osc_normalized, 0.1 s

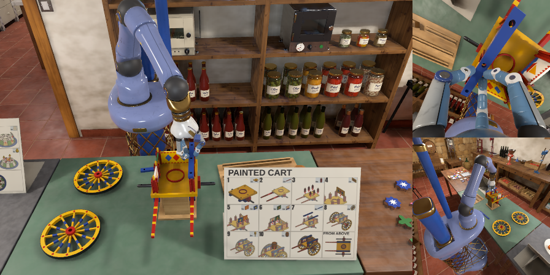R 507 263 233, 2 10 -99, 0 -99 -10, 13, tips 0 -21 147, 8 8 144, -8 8 143. Base. Camera 1360 317 937, -80 1 -60, 2 100 -2

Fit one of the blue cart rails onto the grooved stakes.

[-0.003, 0.001, -0.013, 0.000, 0.000, 0.000, 1.00, 0.000, 0.000, 0.000, 0.000, 0.000, 0.000, 0.000, 0.000, 0.000, 0.000, 0.000, 0.000]
